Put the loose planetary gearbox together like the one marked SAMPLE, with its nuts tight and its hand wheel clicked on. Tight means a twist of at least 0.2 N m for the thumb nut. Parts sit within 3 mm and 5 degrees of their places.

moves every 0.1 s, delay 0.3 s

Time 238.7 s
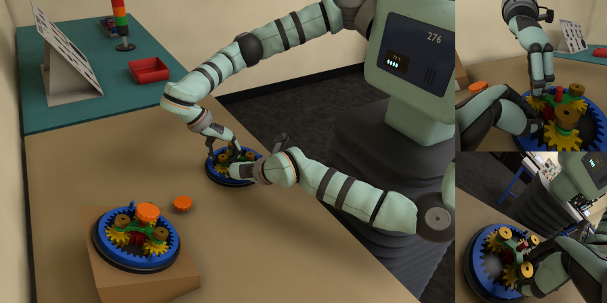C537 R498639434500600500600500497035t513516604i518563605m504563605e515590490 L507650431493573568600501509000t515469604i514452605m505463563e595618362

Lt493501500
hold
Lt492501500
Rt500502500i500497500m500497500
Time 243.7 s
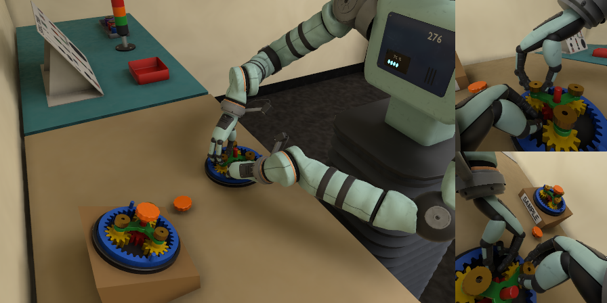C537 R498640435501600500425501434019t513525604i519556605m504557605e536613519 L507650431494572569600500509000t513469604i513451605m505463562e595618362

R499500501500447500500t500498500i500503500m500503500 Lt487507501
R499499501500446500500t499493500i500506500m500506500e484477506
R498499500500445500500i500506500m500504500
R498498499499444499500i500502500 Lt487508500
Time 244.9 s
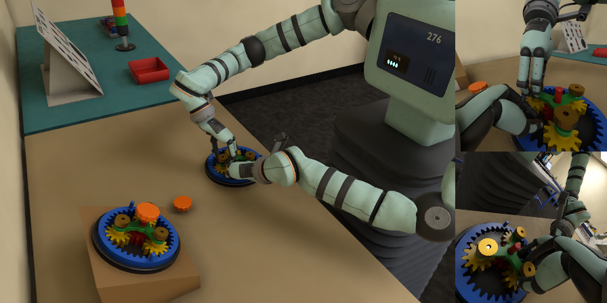C537 R498640435499600500586501449023t513521605i518557606m503556606e517595503 L507650431494573569600500509000t514469604i513451605m505463562e595618361

R501498501500536500500
R501498501500552500500t500509498i499494499
R500498500500558500500t501509498e517517545
R500498500499558500500t502511497i499493498
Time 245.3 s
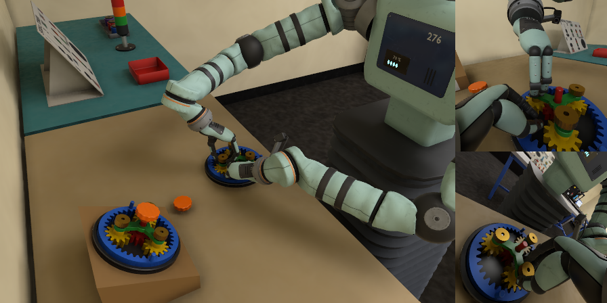C537 R498640434499600500596501472019t513523604i518555605m503555605e516593499 L507650431494572569600500509000t514470604i513452605m505463562e595618361

R500498500499558500500t503512497i499491497
R500499500499558500500m500496499e520510534 Lt489507501
R500499500499558500500t502511497i499491498m500495499 Li499499501
R500499500499558501500e517515513
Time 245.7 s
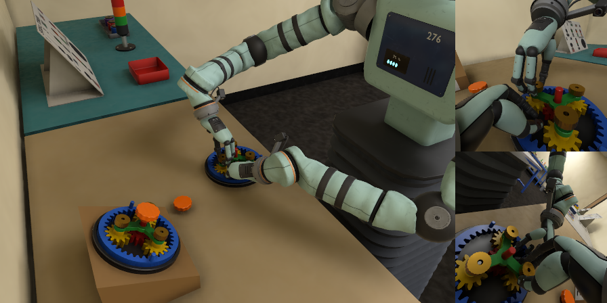C537 R497640434499600502541502409018t512524604i518555605m503555605e524599518 L507650431494573569600500509000t513470604i513451605m505464563e595618361

R500499500499558501500i499491497
R500499500499554501500t500507498i500493498m501497499
R500499500500541501500t500503499i500498499m500499499
R500499500500527501500t500501500i500500499m500500499 Lt490507500i499498500
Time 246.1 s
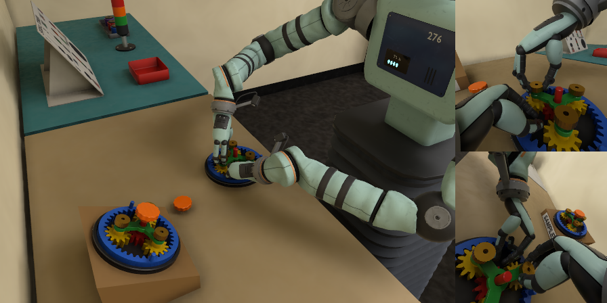C537 R497640435500600502455501411016t513526604i518554606m503554605e531605524 L507650431494572569600500509000t513470605i513452606m505464562e595618361

R500499501500514500500t500501500i499501500m500501500
Rt500500499i499501500m500502500
Rt500499499i500501500m500502500
Rt500495500i500505500m500506500 Lt490506500
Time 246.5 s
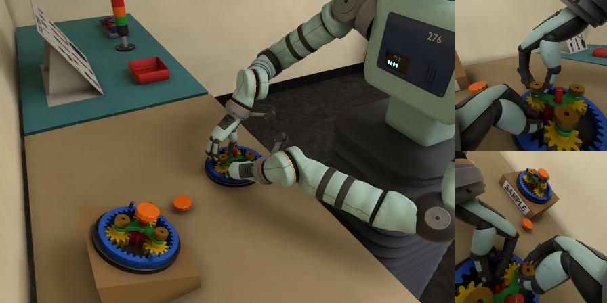C537 R497640435500600500415500447020t513523604i518556605m503555605e534612518 L507650431494572569600500509000t514470605i513452606m505464562e594618361

Rt500492500i500507499m500506500 Li499498500
Rt500494501
R499499500i500502500 Lt491506501
Rm501501500
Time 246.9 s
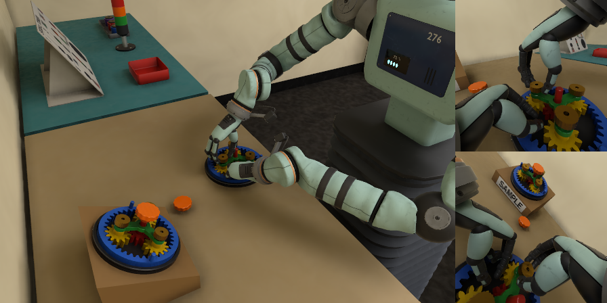C537 R497640435500600500414500449025t513521604i518559606m503558605e534612518 L507650431494573569600500509000t514470604i513452606m505464562e595618361

hold
Ri500499500
hold
hold
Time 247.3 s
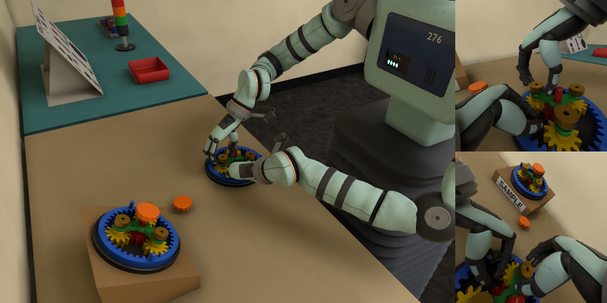C537 R497640435500600500414500449036t513515605i518564605m504563605e534612518 L507650431494573569600500509000t514470605i513451605m505464562e595618361

R500500500501485500500
R501501499501462500500e492481519 Li499499500
R500501500500450500500
R499500501499449500500
R499498501499448499500e485480501 Lt490506500
R499498500499447499500
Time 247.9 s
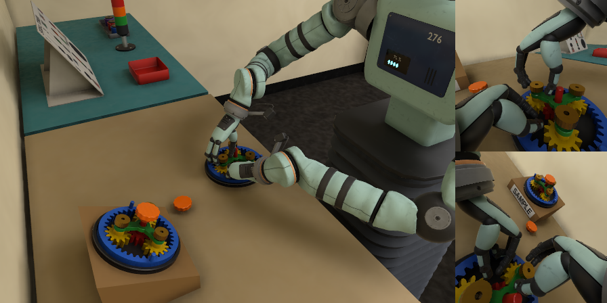C537 R498640434500600502439502421034t513516605i518563605m504563605e531605524 L507650431494573569600500509000t514470605i513451605m505464562e595618361

R499498500499445499500 Li499499501
R499498500500442499500t500501500m500499500e481491465
R499498499500441499500t500507500i500494500m500494500
R500498499500441499500t500511500i500489500m500489500 Lm500499500
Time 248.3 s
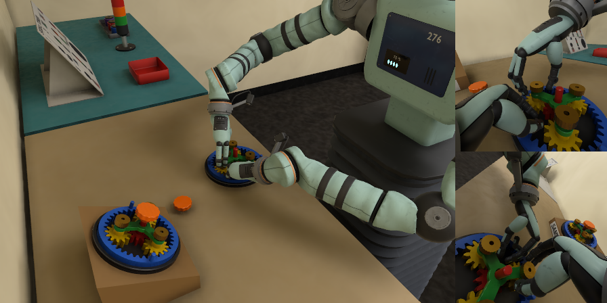C537 R497641434499600502514502401035t513516605i518563605m504563605e524598520 L507650431494573568600500509000t514470605i513452605m505464562e595618361

R500498499500441499500t500505499i500497500m500499500 Lt491504500
R500497500500441500500t500501500i500498500m500498500
R500497500501463500500t499502499i500497499m500499499
R500498499501496500500t500508498i500494499m500496499 Li499497500
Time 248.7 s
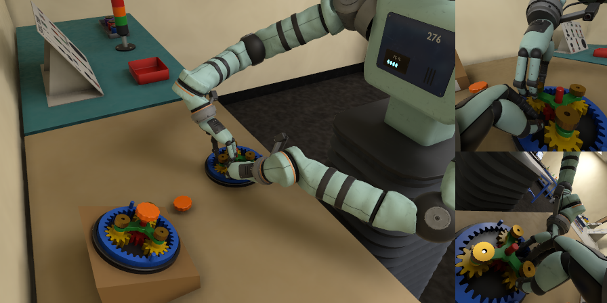C537 R498641434499600500586501449022t513522605i518557606m504556606e516593500 L507650431493573568600501509000t514471605i513453605m505464562e595618361

R501499500500523500500t501513497i499491498m500495499 Lt491503500
R501499501500541500500t501510497i499492498 Lt490503500i499497500
R500499501500549500500t501509498i499495499m500498500 Li499497501
R500499500500551500500t502511497i500494498m500498499 Lt490503500
